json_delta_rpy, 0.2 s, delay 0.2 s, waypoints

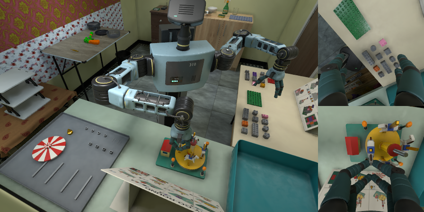R 447 -92 951, 0 4 -100, 44 90 3, 3, tips 19 -9 131, 19 10 131, -19 7 130, -19 -4 131. L 169 506 977, 0 -1 -100, 92 39 0, 112, tips 19 66 131, 19 -66 131, -19 -66 131, -19 66 131. Base. Camera 838 -254 1575, -72 12 -69, 16 99 1

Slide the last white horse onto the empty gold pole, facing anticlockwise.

{"right": {"position": {"x": -0.5, "y": -0.5, "z": -12.1}, "rotation": {"roll": -0.3, "pitch": 0.0, "yaw": -0.2}, "grip": 0.00, "thumb": {"thumb_x": 0.0, "thumb_y": 10.4, "thumb_z": -4.5}, "index": {"index_x": 0.0, "index_y": -16.7, "index_z": -8.4}, "middle": {"middle_x": 0.0, "middle_y": -14.7, "middle_z": -7.4}, "ring": {"ring_x": 0.0, "ring_y": 15.5, "ring_z": -8.4}}, "left": {"position": {"x": -0.3, "y": -0.8, "z": 0.5}, "rotation": {"roll": 0.1, "pitch": 0.0, "yaw": 0.0}, "thumb": {"thumb_x": 0.0, "thumb_y": 0.1, "thumb_z": 0.0}, "ring": {"ring_x": 0.0, "ring_y": 0.1, "ring_z": 0.0}}, "base": {"forward": 0.1, "left": 0.1, "turn_left": 0.0}}
